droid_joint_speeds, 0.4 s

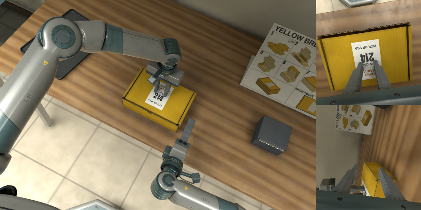R joints 50 42 -83 141 -17 -95 -8, 584 -163 902, 95 2 -32, -32 -1 -95, 60. L joints 106 3 -126 70 119 -65 54, 693 -3 875, 0 0 -100, 2 100 0, 30. Torso joints 649. Base. Camera 150 -152 1861, 44 12 -89, 43 -90 9

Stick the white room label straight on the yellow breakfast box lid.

[0.08, 0.56, 0.11, 0.02, 0.36, 0.55, 0.06, 0.53, 0.10, 0.07, 0.00, 0.33, -0.05, 0.09, 0.21, 0.77, 0.001, 0.000, 0.000, 0.000]
